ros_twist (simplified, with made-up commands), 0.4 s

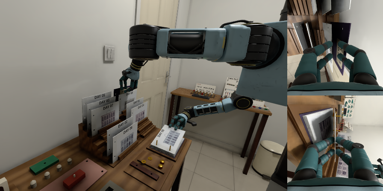R 374 116 61, -26 95 -19, -8 18 98, 0, tips 18 -7 130, 19 7 131, -19 7 130, -19 -8 131. L 595 319 255, 35 17 -92, 83 39 39, 12, tips 19 14 131, 19 -14 131, -19 -14 131, -19 14 131. Base. Camera -101 684 454, 78 -56 -28, -56 -83 8

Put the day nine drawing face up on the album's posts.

right_twist: {linear: {x: 0.001, y: 0.010, z: -0.028}, angular: {x: -0.51, y: -0.09, z: -0.03}}
right_gripper: {position: 0.007}
right_thumb: {thumb_x: 0.000, thumb_y: -0.010, thumb_z: 0.001}
right_index: {index_x: 0.000, index_y: 0.010, index_z: 0.001}
right_middle: {middle_x: 0.000, middle_y: 0.010, middle_z: 0.001}
right_ring: {ring_x: 0.000, ring_y: -0.010, ring_z: 0.001}
left_twist: {linear: {x: -0.006, y: -0.004, z: -0.052}, angular: {x: 0.00, y: 0.00, z: 0.00}}
left_gripper: {position: 0.011}
left_thumb: {thumb_x: 0.000, thumb_y: 0.000, thumb_z: 0.000}
left_index: {index_x: 0.000, index_y: 0.000, index_z: 0.000}
left_middle: {middle_x: 0.000, middle_y: 0.000, middle_z: 0.000}
left_ring: {ring_x: 0.000, ring_y: 0.000, ring_z: 0.000}
cmd_vel: {linear: {x: 0.000, y: 0.000}, angular: {z: 0.000}}
